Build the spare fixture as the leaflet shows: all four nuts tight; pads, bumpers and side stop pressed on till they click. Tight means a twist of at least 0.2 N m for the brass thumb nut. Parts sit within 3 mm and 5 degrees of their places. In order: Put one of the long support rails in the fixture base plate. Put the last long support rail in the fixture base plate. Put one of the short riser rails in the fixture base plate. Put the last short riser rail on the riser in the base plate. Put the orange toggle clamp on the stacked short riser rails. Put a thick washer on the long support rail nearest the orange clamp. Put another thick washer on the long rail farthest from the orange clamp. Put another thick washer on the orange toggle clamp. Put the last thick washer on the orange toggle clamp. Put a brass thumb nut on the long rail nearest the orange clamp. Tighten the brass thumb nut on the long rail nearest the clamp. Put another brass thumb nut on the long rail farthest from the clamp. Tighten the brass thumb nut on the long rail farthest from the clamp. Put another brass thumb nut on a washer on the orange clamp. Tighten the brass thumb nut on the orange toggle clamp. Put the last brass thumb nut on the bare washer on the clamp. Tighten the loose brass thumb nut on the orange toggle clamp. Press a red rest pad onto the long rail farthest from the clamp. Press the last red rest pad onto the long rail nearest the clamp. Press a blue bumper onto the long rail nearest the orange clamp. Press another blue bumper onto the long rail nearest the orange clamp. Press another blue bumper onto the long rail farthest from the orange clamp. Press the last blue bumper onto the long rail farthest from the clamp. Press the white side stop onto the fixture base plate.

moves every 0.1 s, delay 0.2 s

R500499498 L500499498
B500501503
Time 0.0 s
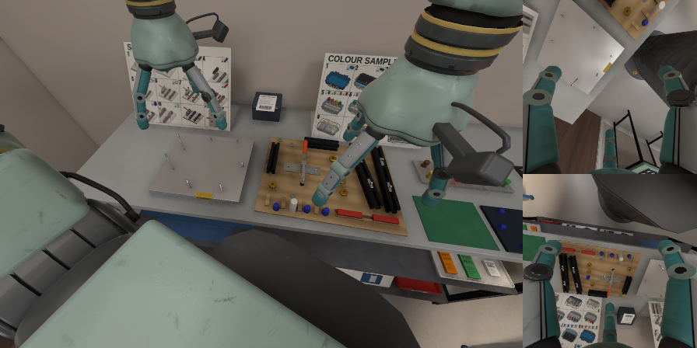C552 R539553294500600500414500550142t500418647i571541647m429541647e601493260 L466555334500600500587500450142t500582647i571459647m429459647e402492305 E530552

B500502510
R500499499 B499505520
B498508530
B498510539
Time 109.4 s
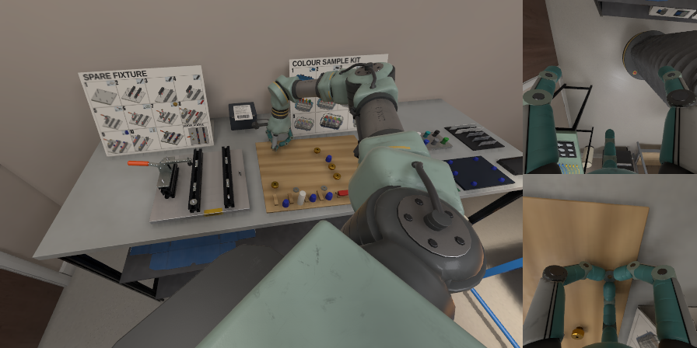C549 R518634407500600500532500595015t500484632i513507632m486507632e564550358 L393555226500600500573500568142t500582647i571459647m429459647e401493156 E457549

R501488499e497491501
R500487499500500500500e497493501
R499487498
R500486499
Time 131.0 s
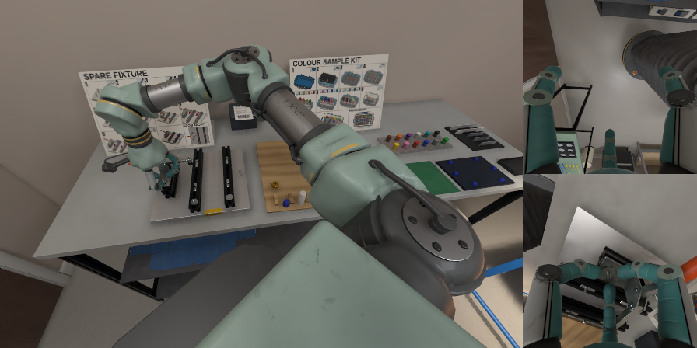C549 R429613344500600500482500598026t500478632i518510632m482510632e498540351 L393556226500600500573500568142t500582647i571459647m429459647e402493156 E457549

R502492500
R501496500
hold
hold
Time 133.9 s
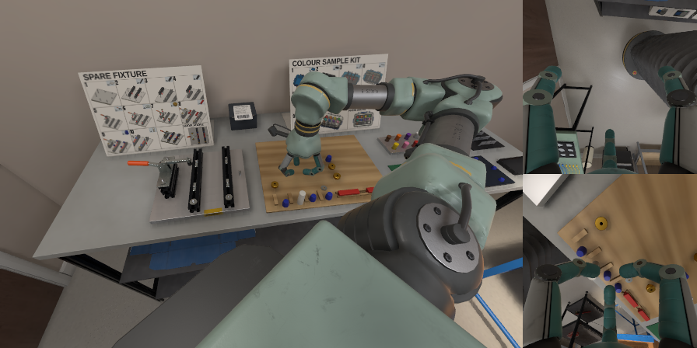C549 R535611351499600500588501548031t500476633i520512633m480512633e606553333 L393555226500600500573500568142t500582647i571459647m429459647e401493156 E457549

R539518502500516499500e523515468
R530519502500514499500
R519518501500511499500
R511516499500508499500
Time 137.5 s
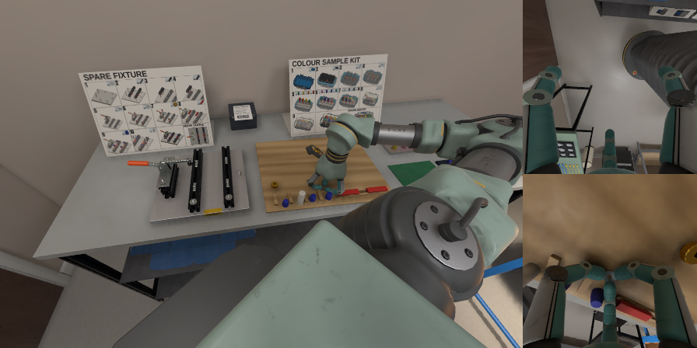C549 R555634353500600500598500518015t500485633i513507633m486508633e615559320 L393556226500600500573500568142t500582647i571459647m429459647e401493156 E457549

Ri495497496m505497496
R501499499t500503498i496498497
R501497499
R501495499
R500492499
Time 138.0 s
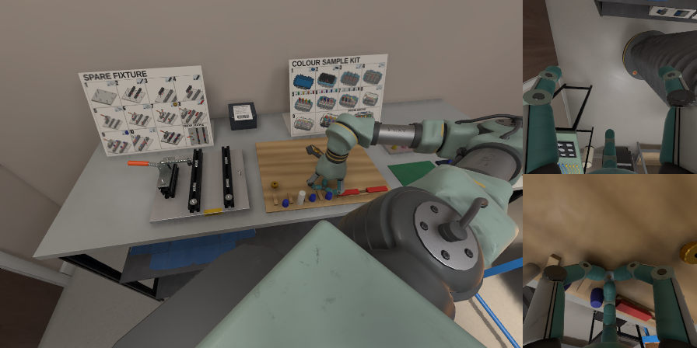C549 R555635353500600500598500518015t500484632i513507632m486507632e615559320 L393556226500600500573500568142t500582647i571459647m429459647e401493156 E457549

R500489498
R501488498
R501487499
R500487499
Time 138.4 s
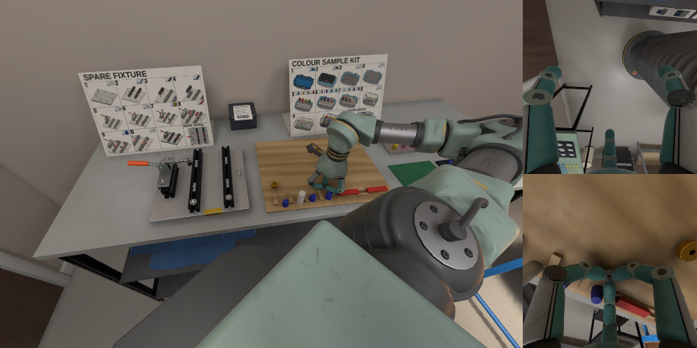C549 R555632352500600500598500518015t500484632i513507632m486507632e616559319 L393556226500600500573500568142t500582647i571459647m429459647e401493156 E457549

R500486499
R500486499
R500486499
R500490499
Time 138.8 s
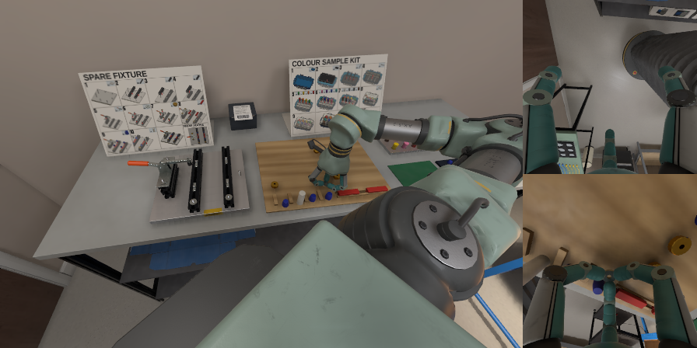C549 R556628352500600500598500518015t500484632i513507632m486507632e616559318 L393555226500600500573500568142t500582647i571459647m429459647e401493156 E457549

hold
hold
hold
R494492500500499500500
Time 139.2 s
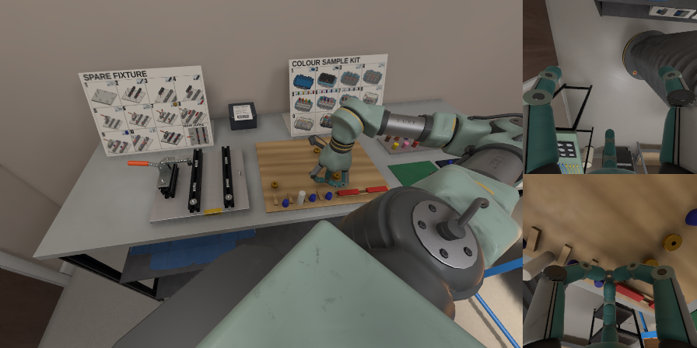C549 R556625352500600500598500518015t500484632i513507632m486507632e616558318 L393556226500600500573500568142t500582647i571459647m429459647e401493156 E457549

R486485501500497500500
R472479502500495500500
R461478503500495500500
R450478505500495500500
R443478506500495500500
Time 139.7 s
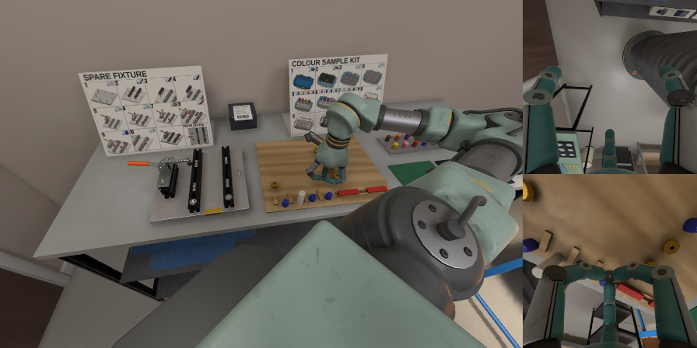C549 R549620353500600500598500522015t500484632i513507632m486507632e611556326 L393555226500600500573500568142t500582647i571459647m429459647e400493156 E457549

R438479507500494500500
R437481507500494501500
R437482507500494501500e442475540
R437483506500494501500e441477535
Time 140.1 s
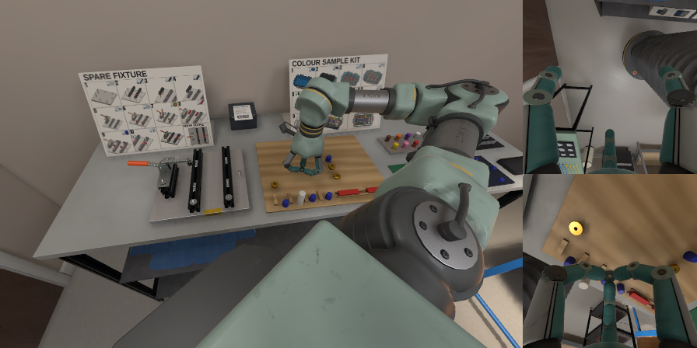C549 R528612356501600500596499528015t500484632i513507632m486507632e594548343 L393556226500600500573500568142t500582647i571459647m429459647e401493156 E457549

R437484506500495500500
R436486505500495500500i497497498
R436487506500495501500
R436488506500494501500
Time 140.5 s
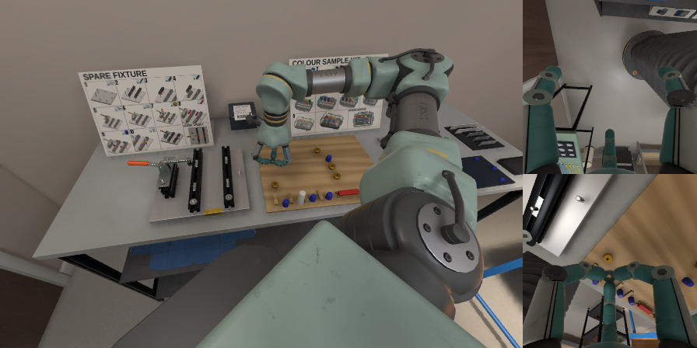C549 R508607358500600500594500534015t500484632i513507632m486507632e578542353 L393555226500600500573500568142t500582647i571459647m429459647e401493156 E457549

R436489506500494501500
R436489505500494501500
R436490506501495501500
R437490506501495501500
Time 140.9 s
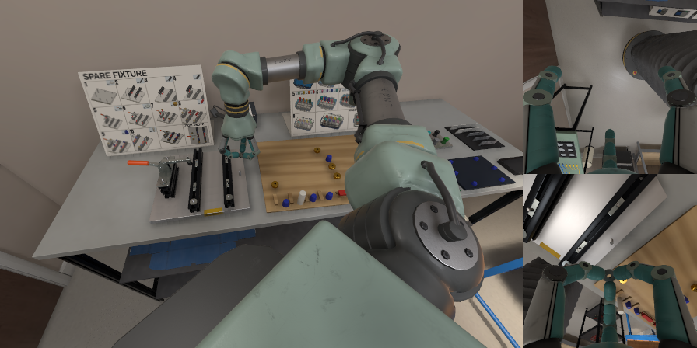C549 R481603361500600499591500542015t500484632i513507633m487507632e548536360 L393555226500600500573500568142t500582647i571459647m429459647e401493156 E457549

R436492507501494500500
R436494507500494500500
R436497508500494501500
R438499507501494501500
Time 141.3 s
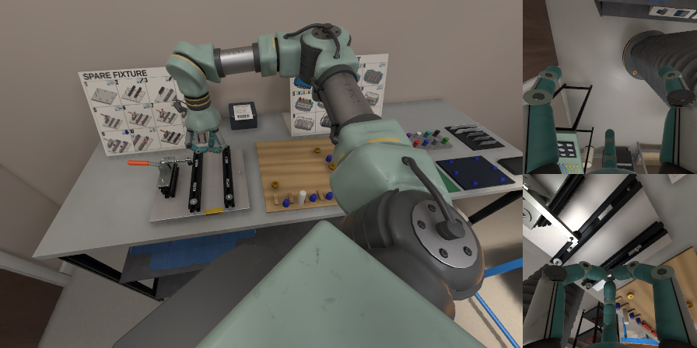C549 R457600364501600500588500548015t500484632i514507633m487507632e524534359 L393555226500600500573500568142t500582647i571459647m429459647e402493156 E457549

R442503507501494501500
R448508505501494501500
R459514504501495501500
R471519503501495501500
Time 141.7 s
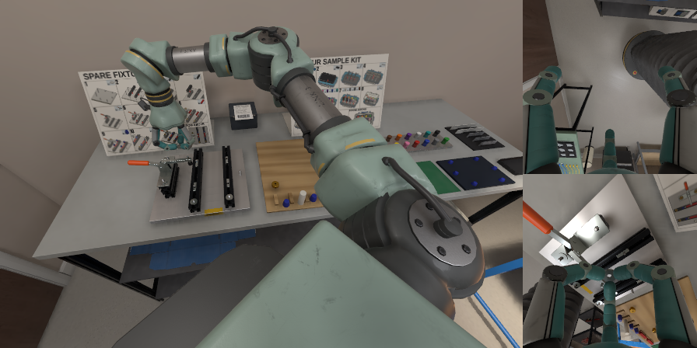C549 R435600366501600499584500555015t500484632i514507633m487507632e501536352 L393555226500600500573500568142t500582647i571459647m429459647e402493156 E457549

R486520502i495498497m503497498
R496518501
R501510501
R502504500
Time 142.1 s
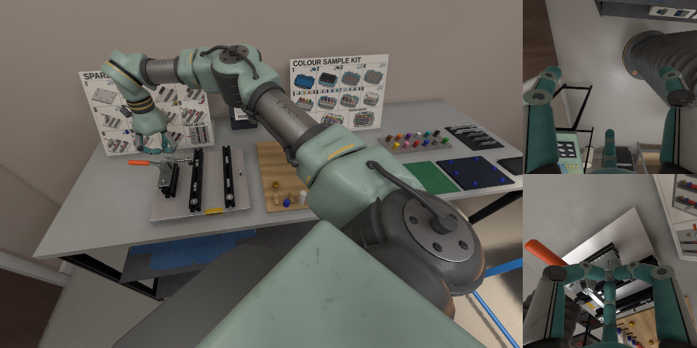C549 R424607367500600500581500559015t500484632i513507633m487507632e492541348 L393555226500600500573500568142t500582647i571459647m429459647e402493156 E457549

hold
hold
hold
hold
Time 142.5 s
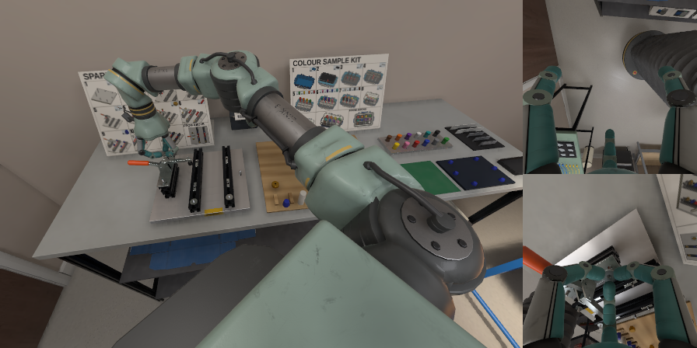C549 R424609367500600500581500559015t500484632i513507633m487507633e492542348 L393555226500600500573500568142t500582647i571459647m429459647e402493155 E457549

hold
R503499500
R504499500
hold
hold
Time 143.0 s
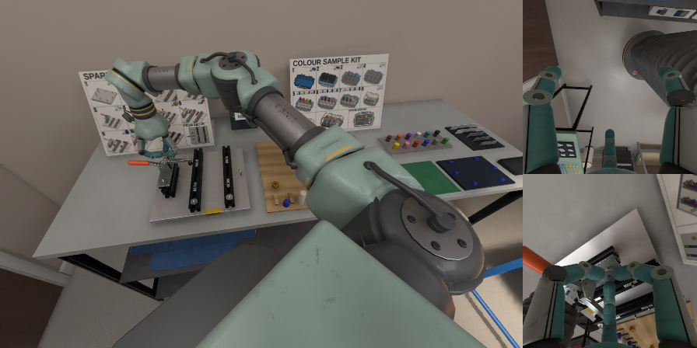C549 R424610368500600500581500559015t500484632i513507633m487507633e492542348 L393555226500600500573500568142t500582647i571459647m429459647e402493156 E457549

hold
R502500499
R502503499i497497497m504497497
R502505499
R502507499
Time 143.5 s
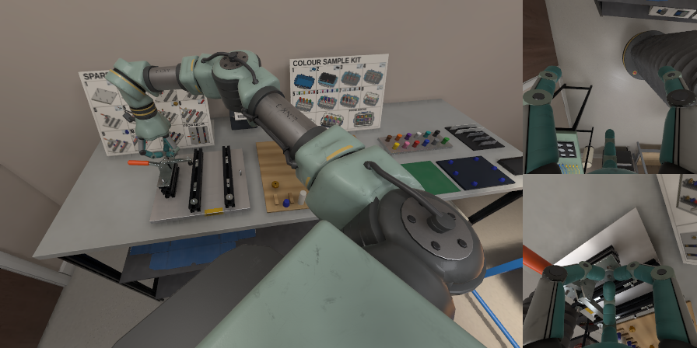C549 R425610368500600500581500559015t500484632i513507633m487507633e493542348 L393555226500600500573500568142t500582647i571459647m429459647e402493156 E457549

R502506499
R502506499
hold
hold
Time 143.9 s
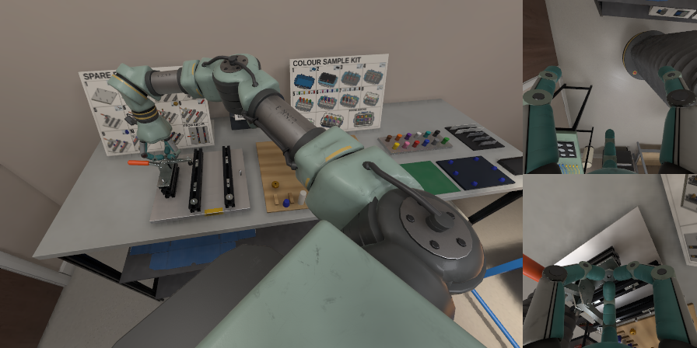C549 R425613367500600500581500559015t500484632i513507632m487507632e493544348 L393555226500600500573500568142t500582647i571459647m429459647e402493155 E457549

hold
R502502500
R502505500
R502506500
R502504499
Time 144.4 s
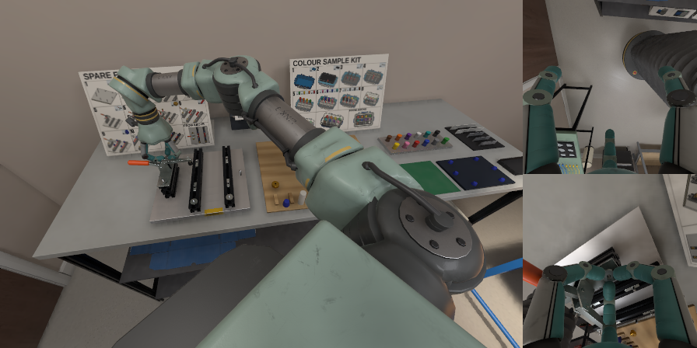C549 R425614368500600500581500559015t500484632i513506632m487507632e493544349 L393555226500600500573500568142t500582647i571459647m429459647e402493156 E457549

hold
R502500499t500502499i497498499m503498498
Rt500501500i499499500m501499500
Rt500499500i501500500m499500500
Rt500498500i502501500m498501500
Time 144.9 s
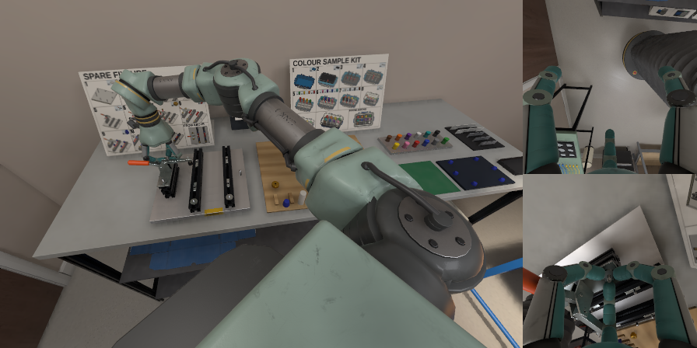C549 R425615368500600500581500559015t500484633i513506632m487507632e493546349 L393555226500600500573500568142t500582647i571459647m429459647e402493156 E457549

Rt500496500i503502500m497502500
Rt500495500i504503500m496503500
Rm496503500
Rt500497500m496502500
Rt500498500
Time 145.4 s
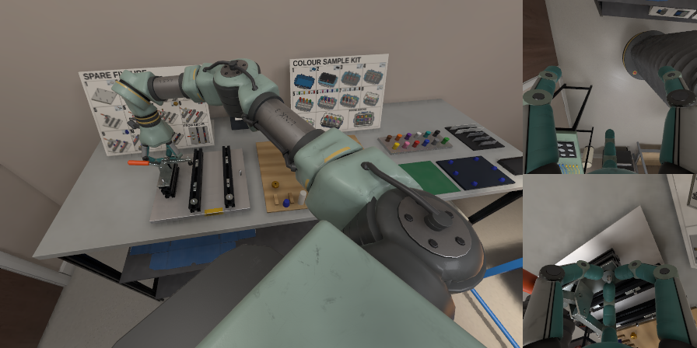C549 R425616367500600500581500559021t500480632i516508632m484508632e493546349 L393555226500600500573500568142t500582647i571459647m429459647e402493156 E457549

R502496500m499500500
R502493500
R502487500t500501500
R502484499i501501500
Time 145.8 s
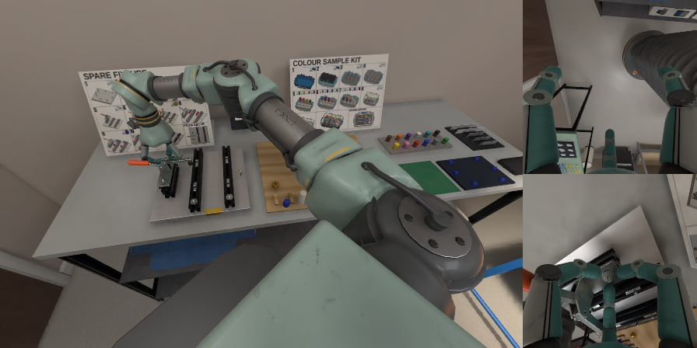C549 R425615367500600500581500559027t500477632i518509632m481510632e493545349 L393555226500600500573500568142t500582647i571459647m429459647e402493156 E457549

R501483499m501501501
R501487499
R501491500
hold
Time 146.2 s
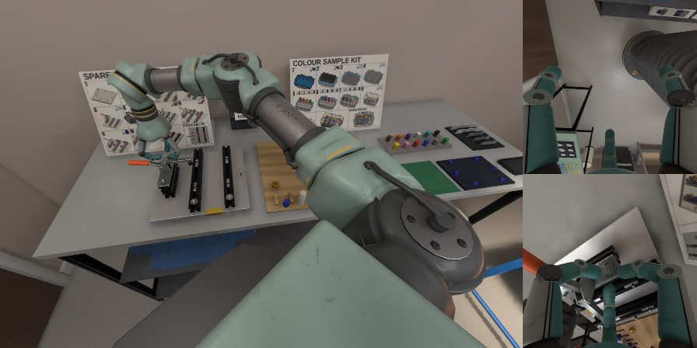C549 R425610367500600500581500559027t500478632i519510632m481511633e493542348 L393555226500600500573500568142t500582647i571459647m429459647e402493156 E457549

hold
R502499499
hold
R502498499
R502492500
R502485500
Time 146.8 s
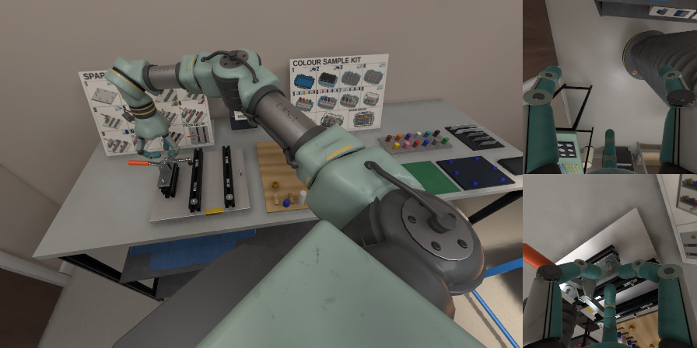C549 R425609367500600500581500559027t500478632i519510632m482511633e493542348 L393555226500600500573500568142t500582647i571459647m429459647e402493156 E457549

R502477500
R501474499
R501473499
R502477499
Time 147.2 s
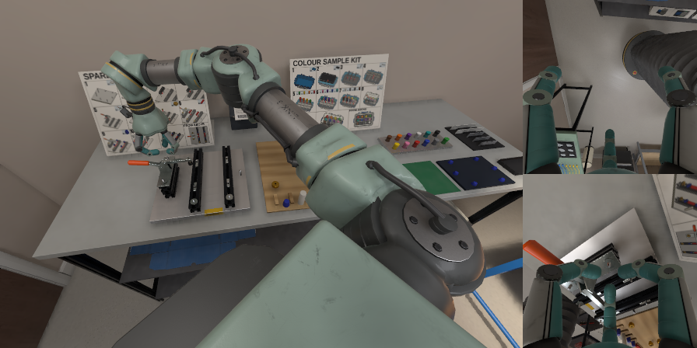C549 R425604368500600500581500559027t500478632i519510632m482511633e493537348 L393555226500600500573500568142t500582647i571459647m429459647e402493155 E457549

R502485500
R502493500
hold
hold
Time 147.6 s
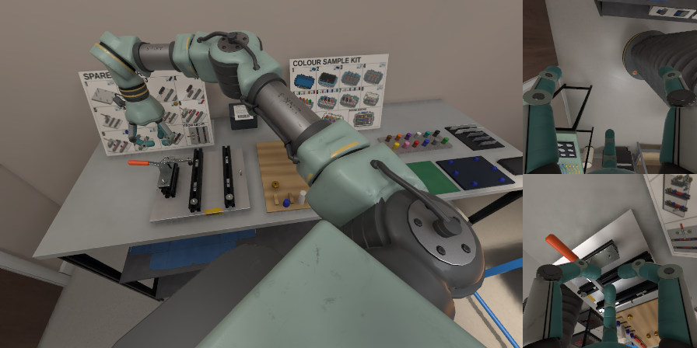C549 R425597367500600500581500559027t500478632i519510632m482511633e493534347 L393555226500600500573500568142t500582647i571459647m429459647e402493156 E457549

hold
Rt500498503i502502503m498501502
Rt500486511i513508511m487507510
Rt500468516i532519517m468518516
Rt500454511i544526511m455526511
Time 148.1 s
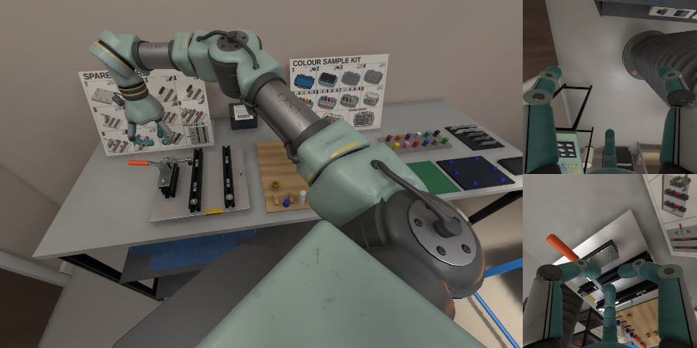C549 R425596367500600500581500559036t500474637i523513637m478513637e493534347 L393555226500600500573500568142t500582647i571459647m429459647e402493156 E457549

Rt500460503i538522502m461522502
Rt500472498
Rm491505498
hold
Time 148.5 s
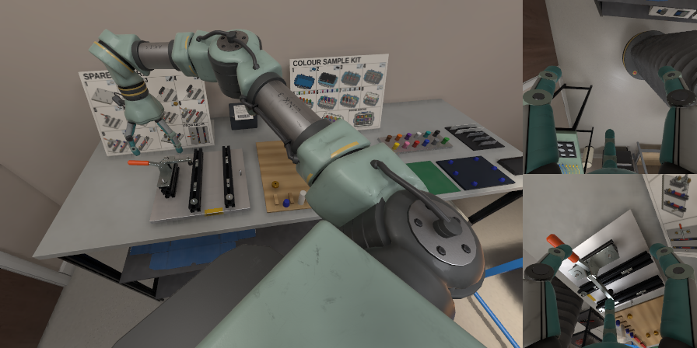C549 R425596367500600500581500559140t500424648i568539647m432539647e493534347 L393555226500600500573500568142t500582647i571459647m429459647e402493156 E457549

Rt500498500
hold
R506496499t500513500i493496500m508496500
R512491498t500513500i489494500m511494500
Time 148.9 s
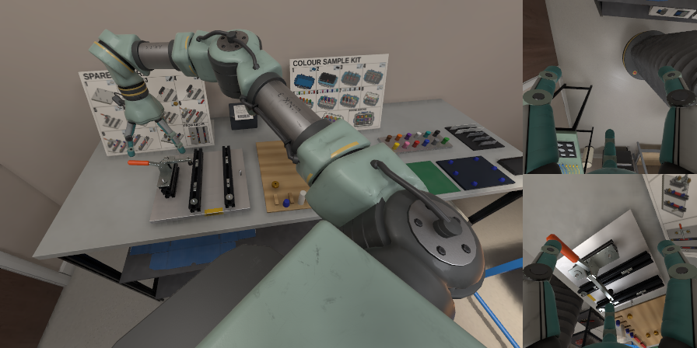C549 R425596367500600500581500559142t500417647i570541647m429541647e493534347 L393555226500600500573500568142t500582647i571459647m429459647e402493156 E457549

R523489496t500510499i490494500m509495499
R534492494t500506499i491495499m509495499
R546498493t500506500i490494500m509495500
R554502492t500505500i490494500m510494500
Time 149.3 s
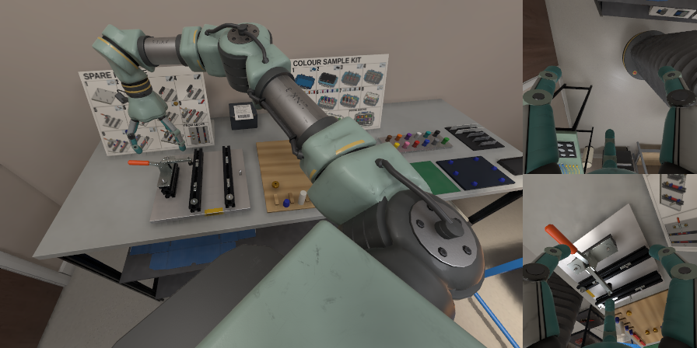C549 R431594366500600501581500559119t500432647i558533647m441534647e501531351 L393555226500600500573500568142t500582647i571459647m429459647e402493156 E457549

R559505491t500506500i489494500m510494500
R561508491t500507500i490494500m510494500
R561510491t500508500i490494500m510494500
R560513490t500508500i490494500m510494500
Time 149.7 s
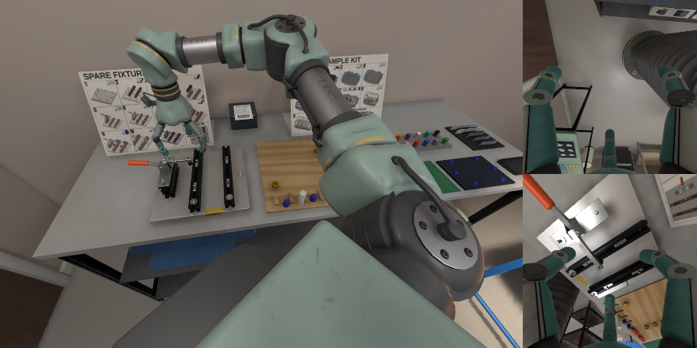C549 R448595364499600501581500559098t500439647i547527647m452527647e516530356 L393555226500600500573500568142t500582647i571459647m429459647e402493155 E457549

R560514490t500509500i490494500m510494500
R560515490t500509500i490494500m510494500
R560515491t500510500i489494500m511494500
R559516490t500512500i490494500m511494500
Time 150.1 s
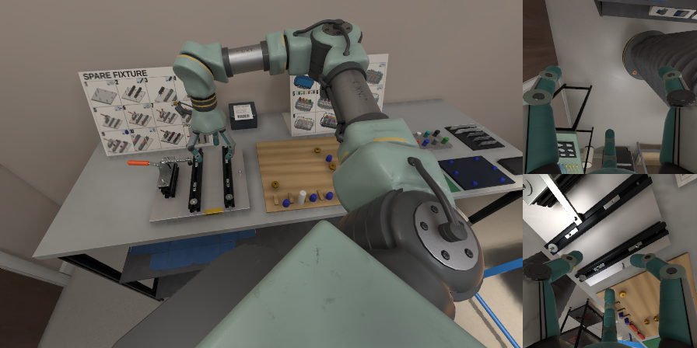C549 R473601360499600501581500559069t500451647i533519647m466520647e544534360 L393555226500600500573500568142t500582647i571459647m429459647e402493156 E457549

R558518491t500512500i495497500m505497500
R557520491t500512500i496498500m505497500
R553521492t500506500i499499500m502499500
R549521492t500508497i487493495m513493495
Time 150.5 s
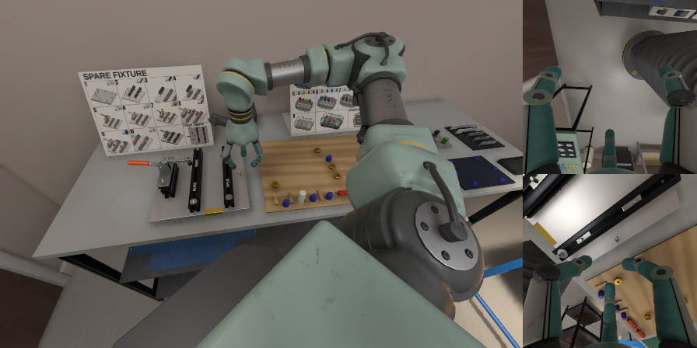C549 R492607358499600501581500559047t500464647i525514647m474515647e559538358 L393555226500600500573500568142t500582647i571459647m429459647e401493156 E457549

R541520493t500504500i499500500m501499500
R533519494t500506499i494496498m507496498
R524517495t500513495i487492493m514492493
R516515497t500501500i501501500m499501500
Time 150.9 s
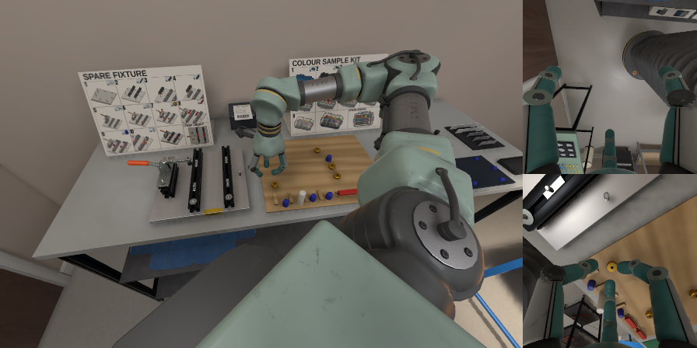C549 R510616355499600500581500559031t500473646i519511645m481511645e579545352 L393555226500600500573500568142t500582647i571459647m429459647e401493156 E457549

R509510498t500496502i508505503m491505503
hold
hold
R500499499
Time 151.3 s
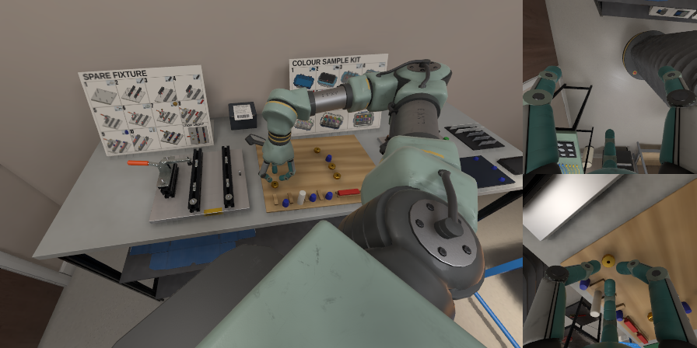C549 R514620354500600500581500559033t500474646i520512646m479512646e583547350 L393555226500600500573500568142t500582647i571459647m429459647e401493156 E457549

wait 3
R500499499
R499499499
hold
R499499499
hold
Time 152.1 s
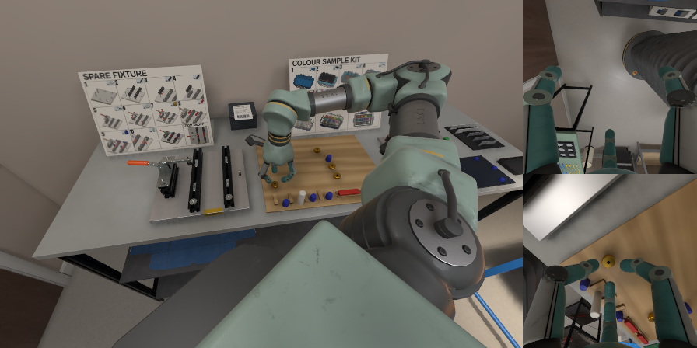C549 R514621354500600500581500559036t500473646i522513646m477513646e583547351 L393555226500600500573500568142t500582647i571459647m429459647e401493156 E457549

hold
hold
R501504498
R501509497
R501515497
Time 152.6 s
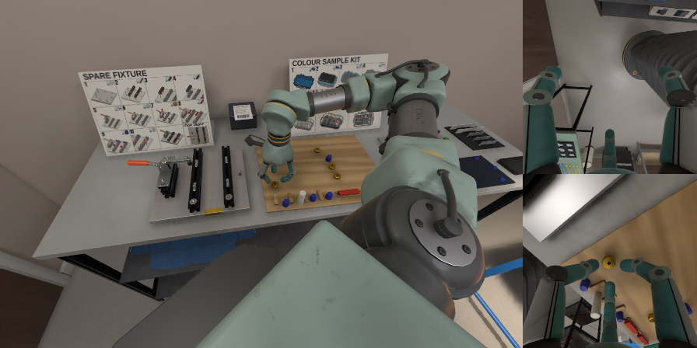C549 R513621354500600500581500559036t500473646i522513646m477513646e582547351 L393555226500600500573500568142t500582647i571459647m429459647e401493156 E457549

R500517498
R500516498
R500513499
R501508499
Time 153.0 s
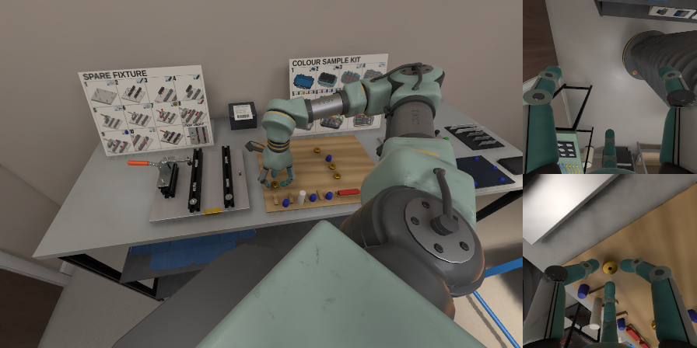C549 R513627354500600500581500559036t500473646i522513646m477513646e581549351 L393555226500600500573500568142t500582647i571459647m429459647e401493156 E457549

R501505499
hold
hold
hold
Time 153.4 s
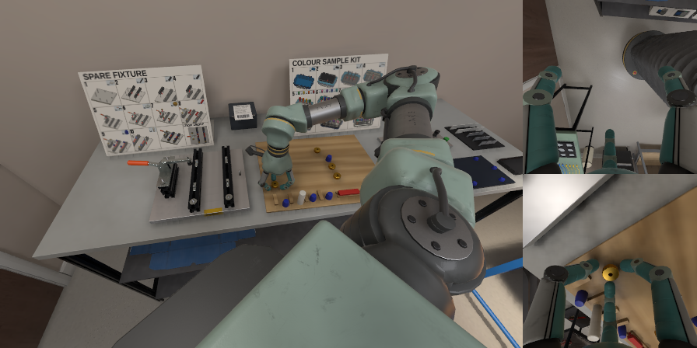C549 R514630353500600500581500559036t500473646i522513646m477513646e581550352 L393555226500600500573500568142t500582647i571459647m429459647e401493156 E457549

Rt500504500i497498500m504498500
hold
Rt500504500i497498500
Rt500504500i497498500m504498500
Rt500504500i497498500
